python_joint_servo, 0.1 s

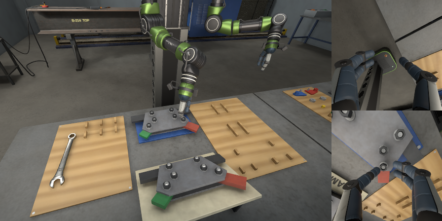R joints -16 9 78 -34 -66 -118, 553 -138 85, -2 1 -100, -79 62 2, 28, tips 0 -23 146, 12 22 147, -12 22 147. L joints 52 -6 108 40 -97 101, 348 454 163, -1 0 -100, 83 -56 0, 55, tips 0 37 146, 12 -35 146, -12 -36 146. Torso joints 843. Base. Camera 1048 -388 537, -73 25 -63, 29 96 4
right.servo_j([-0.280, 0.163, 1.356, -0.586, -1.155, -2.054])
right.gripper.move(0.028)
right.move_thumb(0.000, -0.023, 0.146)
right.move_index(0.012, 0.022, 0.147)
right.move_middle(-0.012, 0.022, 0.147)
left.servo_j([0.912, -0.100, 1.886, 0.701, -1.701, 1.756])
left.gripper.move(0.055)
left.move_thumb(0.000, 0.037, 0.146)
left.move_index(0.012, -0.035, 0.146)
left.move_middle(-0.012, -0.036, 0.146)
torso.move(0.843)
base.move(0.000, 0.000, 0.000)

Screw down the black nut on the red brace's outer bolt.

right.servo_j([-0.279, 0.173, 1.335, -0.589, -1.145, -2.047])
right.gripper.move(0.029)
right.move_index(0.012, 0.023, 0.146)
left.servo_j([0.912, -0.099, 1.885, 0.701, -1.701, 1.756])
